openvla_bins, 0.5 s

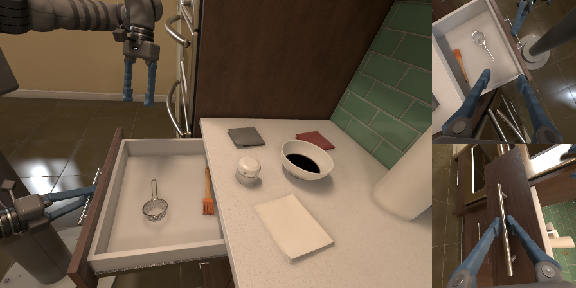R -365 147 589, 58 -17 80, 46 -74 -49, 10. L -238 -138 613, -17 94 28, -91 -26 32, 66. Camera 556, 13 -78 -61

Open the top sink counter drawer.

64 130 113 128 128 128 0 136 145 140 120 78 104 124
